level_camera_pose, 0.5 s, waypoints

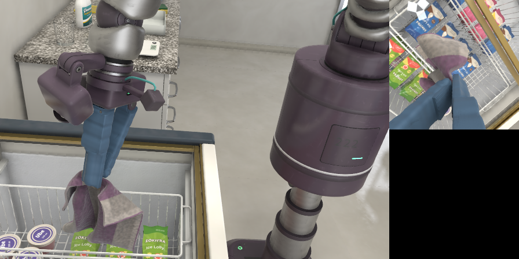R -132 421 491, -14 97 -19, -44 -23 -87, 1. Camera 1462, 5 53 85, 100 -10 0
R467605373486597481456477413001

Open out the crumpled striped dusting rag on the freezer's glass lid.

R473597360496598481489481402000
